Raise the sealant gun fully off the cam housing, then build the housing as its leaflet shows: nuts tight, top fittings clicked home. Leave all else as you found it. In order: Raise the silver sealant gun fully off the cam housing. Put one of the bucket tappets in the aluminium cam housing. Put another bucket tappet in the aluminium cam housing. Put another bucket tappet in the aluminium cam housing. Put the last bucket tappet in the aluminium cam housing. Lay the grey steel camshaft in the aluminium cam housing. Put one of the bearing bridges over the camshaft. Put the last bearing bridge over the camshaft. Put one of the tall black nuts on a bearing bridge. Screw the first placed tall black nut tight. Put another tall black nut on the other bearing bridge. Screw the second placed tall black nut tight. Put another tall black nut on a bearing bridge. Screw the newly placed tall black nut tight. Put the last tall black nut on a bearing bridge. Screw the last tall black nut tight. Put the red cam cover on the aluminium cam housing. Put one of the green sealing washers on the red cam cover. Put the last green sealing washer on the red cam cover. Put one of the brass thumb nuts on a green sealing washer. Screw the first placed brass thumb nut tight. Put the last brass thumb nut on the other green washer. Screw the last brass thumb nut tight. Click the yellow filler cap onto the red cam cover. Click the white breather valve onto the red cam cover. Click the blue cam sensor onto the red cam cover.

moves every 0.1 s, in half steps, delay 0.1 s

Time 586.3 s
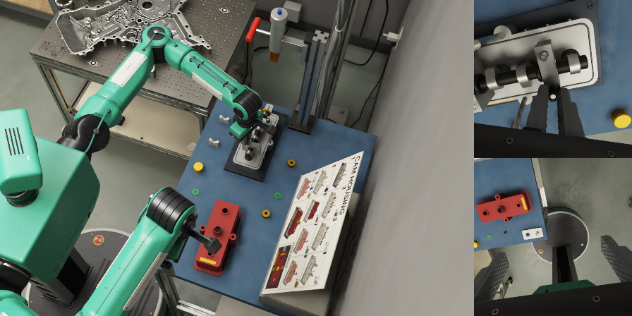C561 R468785351500600500466500406110e414770287 L507889483499600500426500433012e434834540

L500496497499606499500
L499496499499604499500
L499496499499604499500
L499496499499602499500
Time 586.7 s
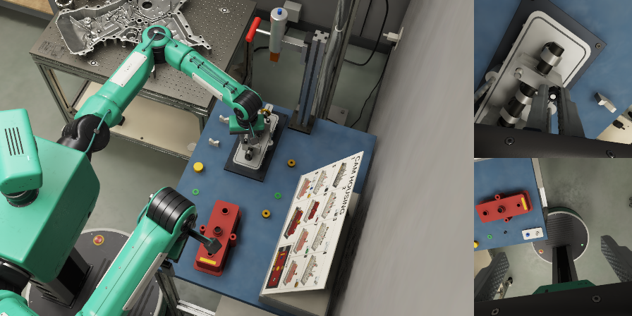C561 R468785351500600500466500406110e414770287 L507889483500600500400500503012e434834541

L497496497500586500500
L497496497500570500500
L499496496500560500500
L499496496499558499500
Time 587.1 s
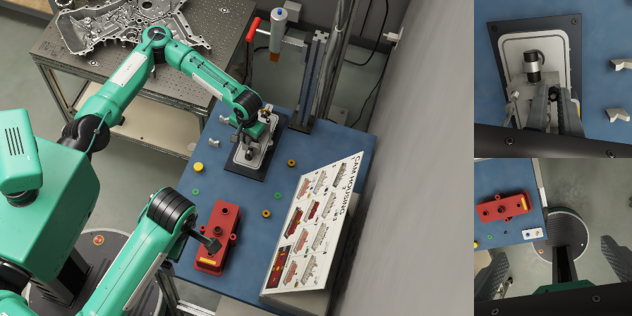C561 R468785351500600500466500406110e414770287 L507889483500600500421500562012e434834541

L497496497499558499500e503496500
L499496499500556500500
L499496499500536500500
hold
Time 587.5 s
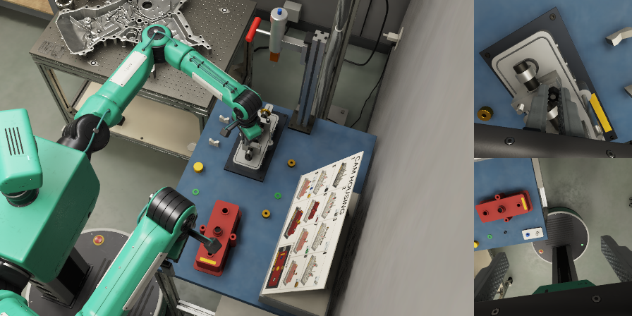C561 R468785351500600500466500406110e414770287 L507889483500600500451500587012e434833541

hold
hold
L497496497501502499514
L497496497500502500509
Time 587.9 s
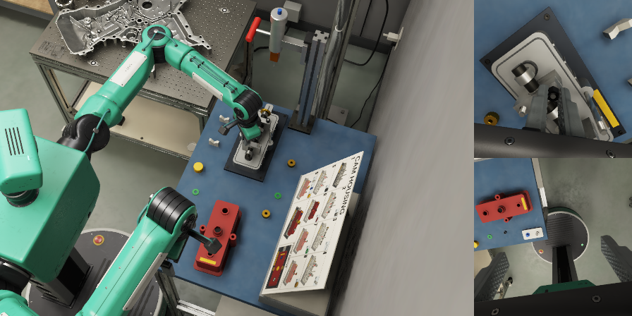C561 R468785351500600500466500406110e414770287 L507889483500600500457500590013e434833541

L497496497500502500500
hold
L496482499500498500500
L494456494500492500500
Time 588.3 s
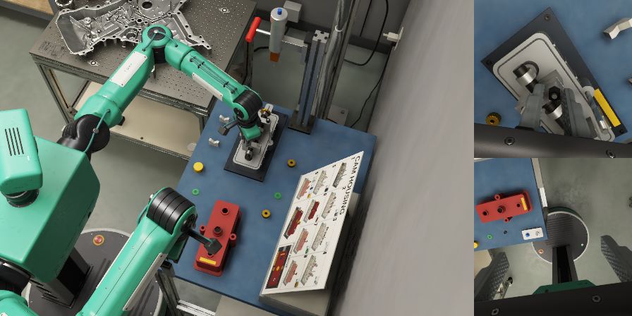C561 R468785351500600500466500406110e414770287 L507889483500600500458500591022e434833540

L483442480501474499500
L466446458501448499500
L454466444500430500509
L450486439500422500500
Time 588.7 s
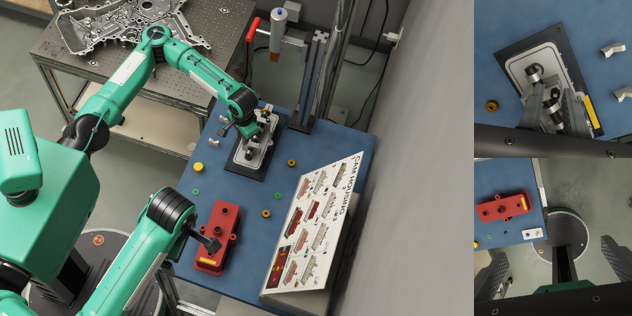C561 R468785351500600500466500406110e414770287 L503879477501600500436500577022e434833540

L447504442500420500500
L449512444500420500500
L449514444499420501500
L449512441499420501500e524516484
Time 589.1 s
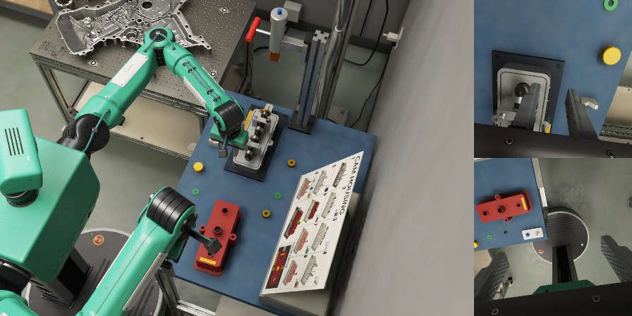C561 R468785351500600500466500406110e414770287 L493880465501600501404500529031e436835539

L452512441500422500500e525516486
L452512441500420500500
L449514441499420501500
L449512444499420501500
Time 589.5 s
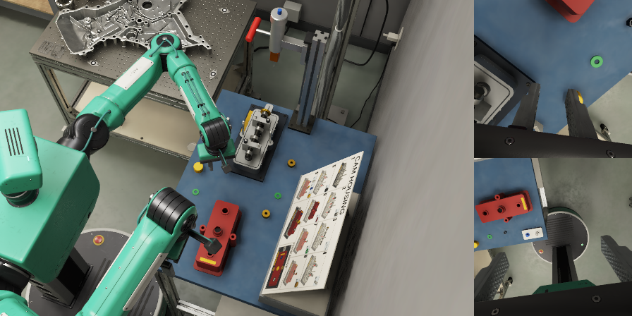C561 R468785351500600500466500406110e414770287 L483883453500600501404500473031e441838536

L450512442500420500500
L453512439500420500500
L453512439500420500500
L452512441500420500500
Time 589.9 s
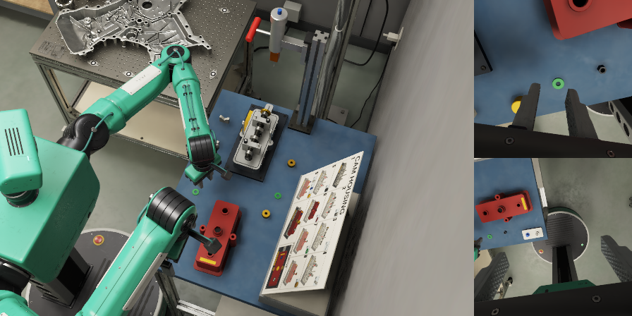C561 R468785351500600500466500406110e414770287 L473886441500600500434500425031e448845530

L449516441499422501500
L452522444499424501500
L456530451500432500500
L466538461500446500500
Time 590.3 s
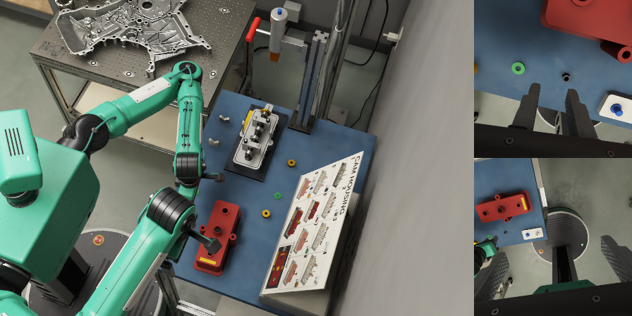C561 R468785351500600500466500406110e414770287 L463890429499600500484500401031e457854521

L477540475500466500500
L489534489500484500500
L496520499
L497508500
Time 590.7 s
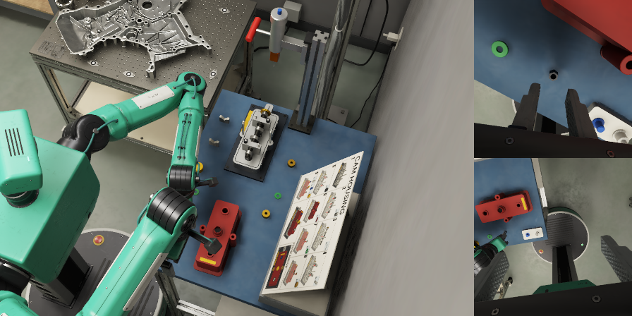C561 R468785351500600500466500406110e414770287 L460898425499600501505501400031e459861515

hold
hold
hold
L499496499e506484503
Le511464506
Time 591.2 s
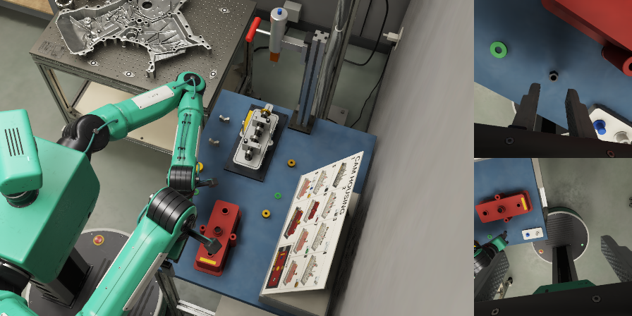C561 R468785351500600500466500406110e414770287 L459899425499600500505500400031e458861516

Le514454506
Le513452507
Le513452504
Le513452501
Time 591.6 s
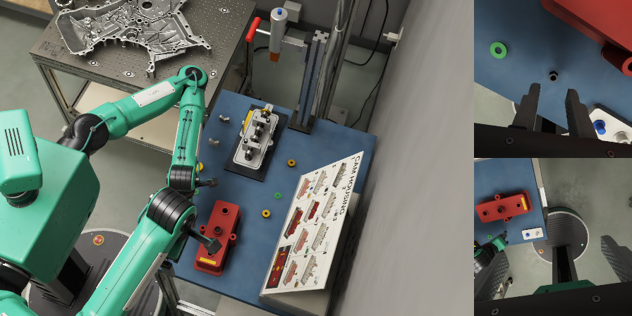C561 R468785351500600500466500406110e414770287 L460899425499600500505500400031e461853517

Le511456503
Le510458501
Le510456501
Le510456499
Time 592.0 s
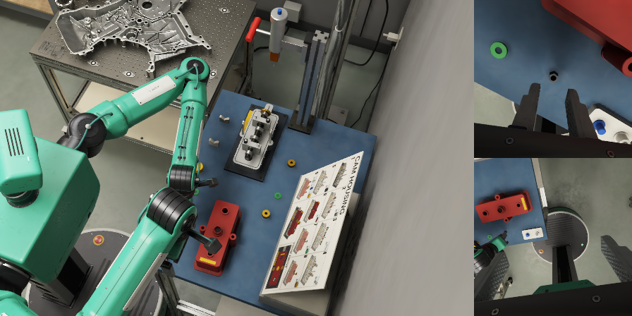C561 R468785351500600500466500406110e414770287 L460899425499600500505500400031e463843517

Le510456496
Le508458497
Le508460494
hold
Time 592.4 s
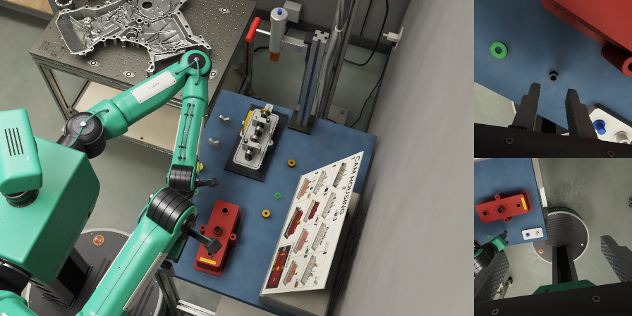C561 R468785351500600500466500406110e414770287 L460899425499600500505500400031e465834517

Le504486496
hold
hold
hold
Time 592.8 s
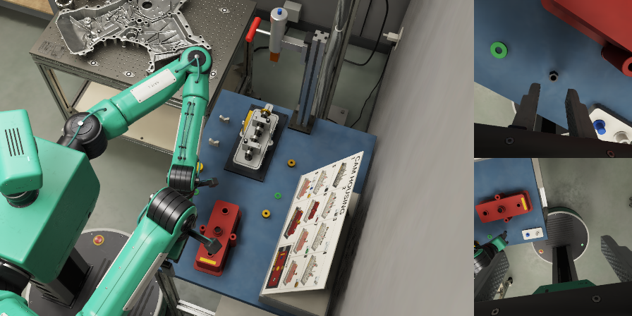C561 R468785351500600500466500406110e414770287 L460899425499600500505500400031e465830516

L499520499499498499500
L499542499
L497552500
L497548500
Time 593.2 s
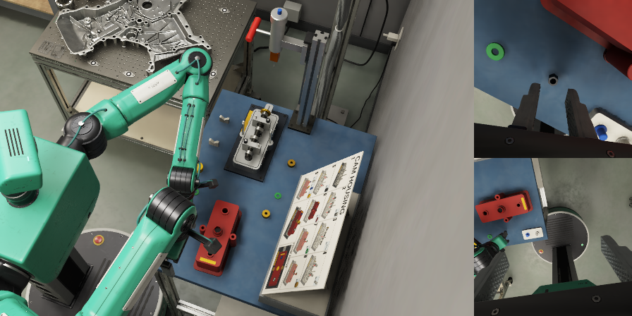C561 R468785351500600500466500406110e414770287 L460903425500600500506500400031e465832516

L497538500
L496524499
L496512499
hold
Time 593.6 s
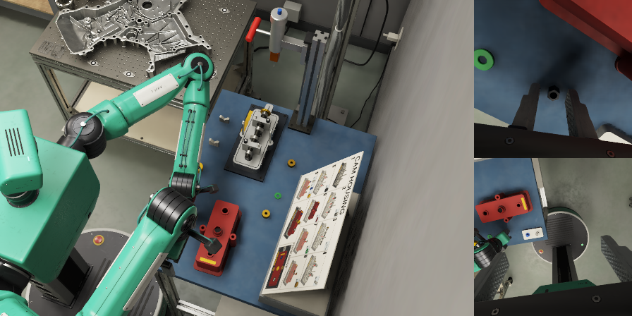C561 R468785351500600500466500406110e414770287 L460911425500600500506500400031e466836515

hold
L499498499500500500469
hold
hold
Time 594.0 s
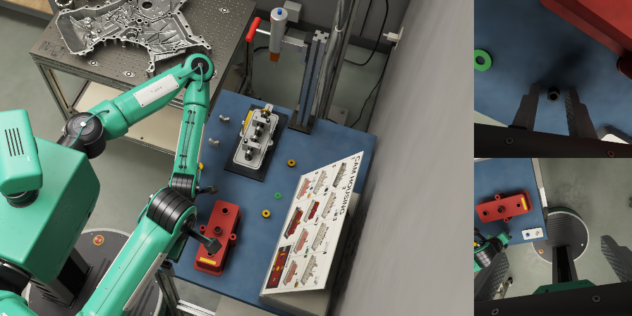C561 R468785351500600500466500406110e414770287 L460912425500600500506500400024e466837515

L497498500
hold
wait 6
L503472506500494500500
L510446516500486500500
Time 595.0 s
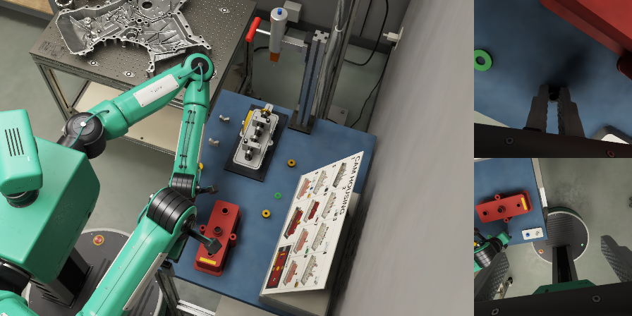C561 R468785351500600500466500406110e414770287 L460912425500600500506500400012e466837515

L526434537500468500500
L540438559501448499500
L551448576501434499500e431474564
L557458582500430500500e430476560
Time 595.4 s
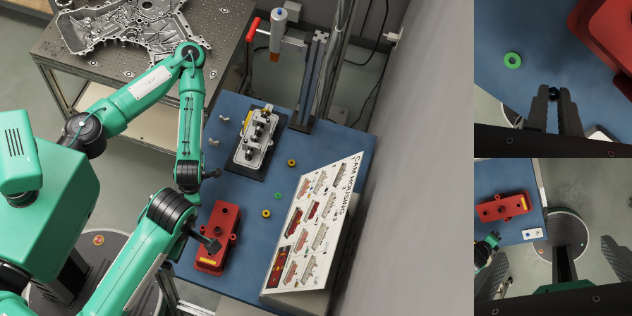C561 R468785351500600500466500406110e414770287 L465900433500600499528500404012e457832524

L557464585500428500500
L558464586501428499500
L560464587501428499500
L560464587501428499500
